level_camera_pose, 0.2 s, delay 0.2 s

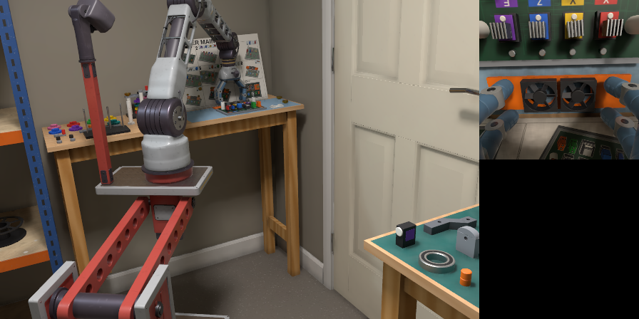R -61 392 2005, 0 100 1, -90 1 -43, 92, tips 18 -54 147, 18 54 146, -18 54 147, -18 -54 147. Base. Camera 1272, -2 32 95, 100 6 0
R485598751500600501410501457092t500500500i500500500m500500500r500500500 B500500500

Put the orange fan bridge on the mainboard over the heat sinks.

R485601751500600501409501457079t500508500i500494500m500496500r500505500
